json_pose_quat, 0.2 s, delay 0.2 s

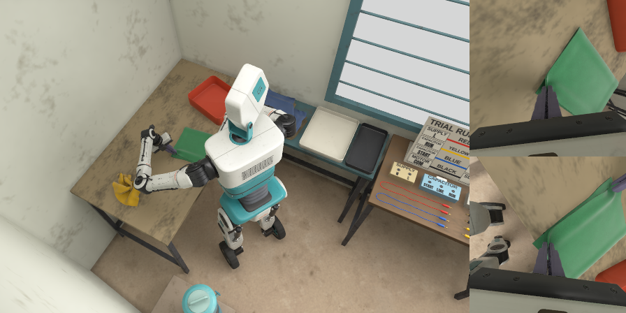R 282 70 829, 30 -6 -95, 94 -13 31, 5. L 479 227 830, -4 -38 -93, -9 -92 38, 3. Base. Camera -698 445 2596, 46 -24 -85, -53 -85 -4
{"right": {"position": [0.282, 0.070, 0.829], "rotation": [0.122, 0.747, 0.647, 0.097], "gripper": 0.005}, "left": {"position": [0.479, 0.227, 0.830], "rotation": [0.192, 0.980, -0.049, -0.013], "gripper": 0.003}, "base": [0.000, 0.000, 0.000]}

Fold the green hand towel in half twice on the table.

{"right": {"position": [0.281, 0.071, 0.833], "rotation": [0.122, 0.746, 0.647, 0.097], "gripper": 0.035}, "left": {"position": [0.478, 0.230, 0.833], "rotation": [0.188, 0.981, -0.050, -0.010], "gripper": 0.034}}
